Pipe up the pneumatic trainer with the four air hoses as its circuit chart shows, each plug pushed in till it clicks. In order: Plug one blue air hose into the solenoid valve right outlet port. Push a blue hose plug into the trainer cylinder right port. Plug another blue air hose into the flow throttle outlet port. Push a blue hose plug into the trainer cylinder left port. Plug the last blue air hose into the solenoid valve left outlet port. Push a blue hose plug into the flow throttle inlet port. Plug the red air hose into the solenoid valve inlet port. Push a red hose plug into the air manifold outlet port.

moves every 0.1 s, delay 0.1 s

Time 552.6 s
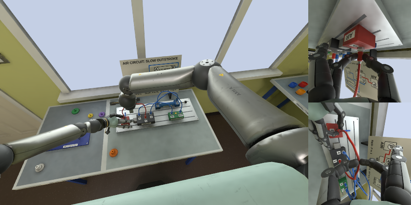C551 R462650370486582556481443580000t500489630i523587641m500507632r477582643e543565332 L445689367552562559424502565007t500514643i523419644m500490646r477422645e380594273

hold
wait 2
L501496499
L501494499
hold
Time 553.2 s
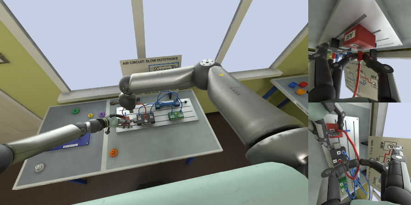C551 R462650370486582556481443580000t500489630i523587641m500507632r477582643e543565331 L445689367552562559424502565007t500514644i523419644m500490646r477422645e380594273

hold
Lt500475486i500501500m500538473
Rt500502498i500507495m500496497r500502498 L501496499t500487495m500521490
Rt500494499m500506498r500510494 L500498499t500501500i500499500m500501500
Rt500487500i500512491m500516499r500515490 Li500499500m500499500
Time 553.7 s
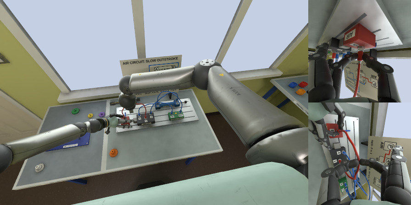C551 R462650370486582556481442580001t500488629i523588640m500507631r477583642e543565331 L445689367552561559424502565008t500515644i523420644m500489646r477422645e380594273

Rt500485501m500518500r500516489
Rr500511491 Lt500501500
Rr500507494 Lm500500499
Ri500504497 L501501498t500506500i500497499m500495499r500497499
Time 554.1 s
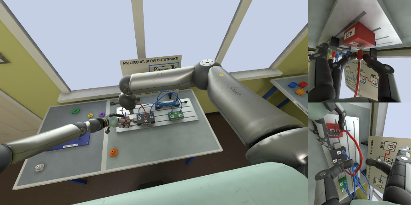C551 R462650370486582556481442579031t500475630i523597634m500524631r477600631e542565332 L445688368552561560424502565012t500517644i523419644m500487647r477422645e379594273

Ri500504497r500502499 Lt500510500i500489493m500489499r500487493
Rt500499500i500504496 Lt500508501i500485490m500490500r500486492
Ri500503497 Lt500504501i500487491m500494501r500487492
Ri500504497 Li500489492m500499501r500489492
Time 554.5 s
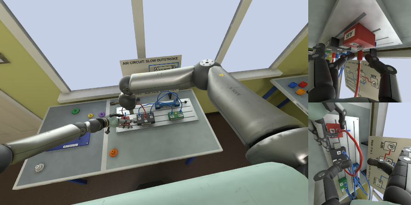C551 R462650370486582556481442580035t500473629i523599632m500525631r477603629e542565332 L445688367552561559424502565029t500524645i523408637m500478646r477410639e380594273

Lt500499500i500493494r500491493
Ri500503497 Lt500499500i500495496
hold
L501500499i500496496r500497497
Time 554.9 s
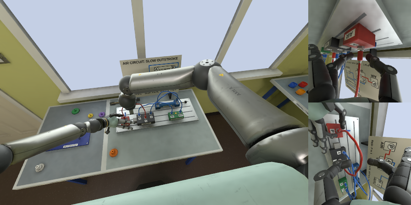C551 R462650370486582556481442580035t500473629i523602629m500525631r477603629e542565332 L445688367552561559424502565029t500524645i523400632m500478647r477400632e380594273

R501498498 L501501499i500497497
L501501499r500498498
Li500498498r500496496
Lr500496496
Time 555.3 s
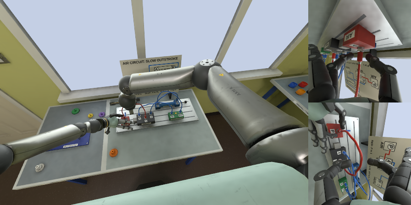C551 R462650370486582556481442579035t500473629i523603629m500525631r477603629e542565332 L445689367552561559424502565029t500524645i523400632m500478647r477400632e380594273

Li500496497
R502496498t500498500m500503500 L500498497t500502500m500498500
R503488495t500494500m500506500 L496496493t500506500i500498498m500494500
R504479492t500491504m500509504 L491494487t500509500m500491500
R504470487t500489508m500511508 L487491482t500511500m500489500
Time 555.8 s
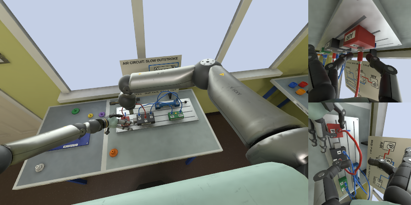C551 R462647368486582556481442579042t500470629i523603629m500529631r477603629e543563332 L443688365552561559424502565035t500527645i523397629m500474647r477400632e377593271

R506466483500499499500t500488512m500511512 L484489479500499500500t500512500m500488500e484487487
R511471479500495498500t500488512m500511512 L484488478499497501500t500512500m500488500
R519479478500492498500t500488508m500510507e517478503 L485486479499496502500t500513500m500488500
R529486481499491497500t500489504m500510503e526476504 L487485479499495502500t500513500m500488500
